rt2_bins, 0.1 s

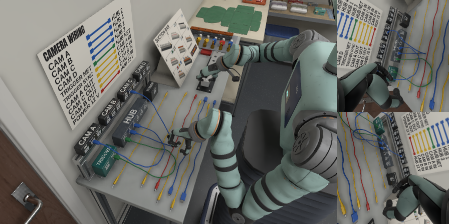R 370 -212 177, 14 -34 -93, 94 34 1, 11, tips 14 23 91, 15 56 91, 5 36 62. L 371 197 178, 14 34 -93, -94 34 -1, 13, tips 14 -21 90, 14 -58 92, 6 -36 62. Base. Camera 242 626 829, 24 -65 -72, -94 -35 0

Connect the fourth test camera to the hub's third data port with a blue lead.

0 130 129 127 128 129 128 221 128 128 128 128 128 128 128 128 128 130 129 127 128 128 128 213 128 128 128 128 128 128 128 128 128 127 128 128
